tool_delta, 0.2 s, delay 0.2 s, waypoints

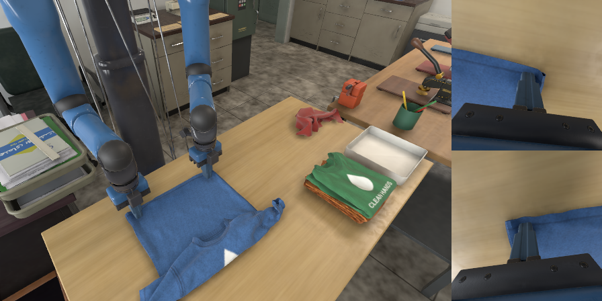R -255 636 444, 0 100 -1, 75 0 66, 0. L -60 636 600, 0 100 -1, 75 0 66, 0. Base. Camera 650, 0 66 75, 100 0 0

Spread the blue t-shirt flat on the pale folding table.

R523499503500501500500 L527500505500500499501 B500500500
